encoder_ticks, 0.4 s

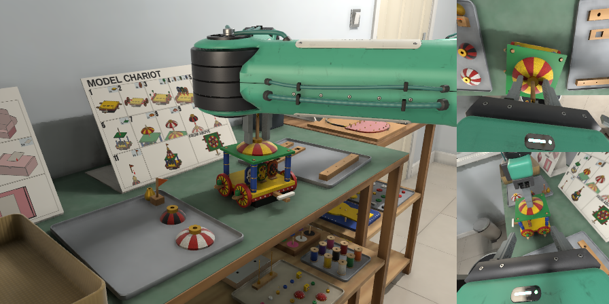R joints 78 59 -84 114 -72 34 -30, 575 -125 182, 26 80 -54, 95 -31 0, 75. L joints 89 19 -88 86 89 -91 49, 623 31 148, 0 0 -100, -31 -95 0, 42. Torso joints 616. Base. Camera 130 815 436, 56 -76 -33, -81 -59 0
2933,2719,1087,3349,1224,2439,1701,75,3058,2269,1047,3027,3058,1009,2602,42,616,0,0,2048

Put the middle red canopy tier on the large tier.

2933,2720,1087,3349,1224,2438,1702,75,3079,2268,1064,3025,3075,984,2602,42,616,0,0,2048
